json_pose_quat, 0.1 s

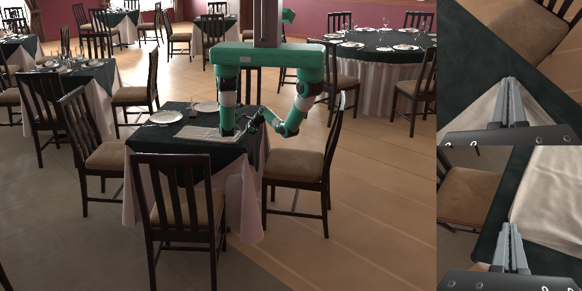R 238 230 763, -14 66 -74, 96 27 5, 2. L 412 248 763, 47 -30 -83, -58 -81 -3, 2. Base. Camera -1861 -416 1757, 85 31 -42, 33 -94 -4
{"right": {"position": [0.238, 0.230, 0.763], "rotation": [0.273, -0.557, -0.748, -0.237], "gripper": 0.002}, "left": {"position": [0.412, 0.248, 0.763], "rotation": [0.074, 0.909, -0.296, 0.284], "gripper": 0.002}, "base": [0.000, 0.000, 0.000]}

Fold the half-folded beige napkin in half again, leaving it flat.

{"right": {"position": [0.237, 0.226, 0.790], "rotation": [0.214, -0.553, -0.777, -0.211], "gripper": 0.001}, "left": {"position": [0.414, 0.241, 0.789], "rotation": [0.088, 0.922, -0.265, 0.267], "gripper": 0.000}}
